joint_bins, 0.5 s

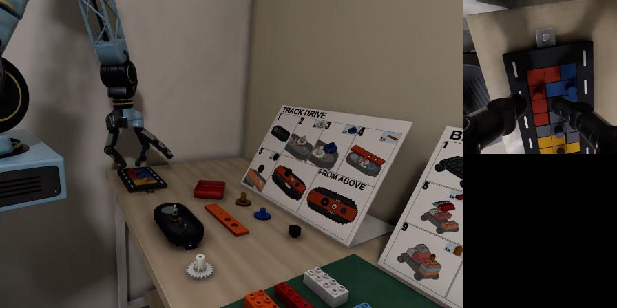R joints -33 18 -4 140 -10 19 63, 439 195 57, 9 -3 -100, 91 -41 9, 25, tips 0 -26 176, 30 125 157, 0 22 178, -30 124 157. Torso joints 440. Camera 45 -665 316, 69 68 -24, 71 -70 6

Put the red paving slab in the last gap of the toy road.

145 117 141 121 131 147 118 67 128 125 128 128 128 128 128 130 128 128 128 128 128
